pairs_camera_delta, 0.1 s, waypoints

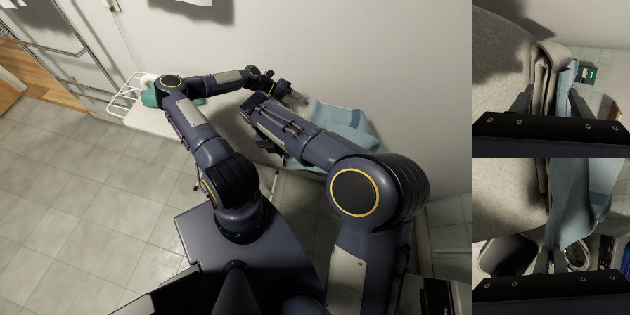R 163 -10 644, 50 51 70, 81 0 -58, 8. L 250 -223 799, 88 38 27, 39 -29 -87, 62. Camera 1584, 0 -44 -90

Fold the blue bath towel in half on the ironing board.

R: position x=+0 y=+0 z=+0 rotation rx=-0.1 ry=+0.0 rz=+0.0 grip=-2 | L: position x=+0 y=+0 z=+1 rotation rx=+0.1 ry=-0.4 rz=+0.3
